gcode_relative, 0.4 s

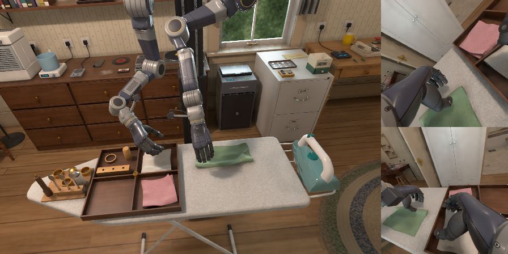R 416 -179 995, -2 77 -64, 100 0 -3, 62, tips 15 8 124, 21 85 125, 4 85 125, -13 86 122, -27 88 109. L 471 -15 952, 0 15 -99, -100 0 0, 36, tips 15 -21 124, 21 -72 125, 4 -72 125, -13 -73 122, -28 -75 109. Base. Camera 1123 -77 1649, -77 3 -64, 8 100 -5

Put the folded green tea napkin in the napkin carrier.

T1 G91 G1 X0.0 Y0.0 Z0.0 A0.0 B0.0 C0.0 S61.4
T2 G91 G1 X0.0 Y-1.7 Z-6.7 A-0.4 B0.2 C-0.5 S36.5
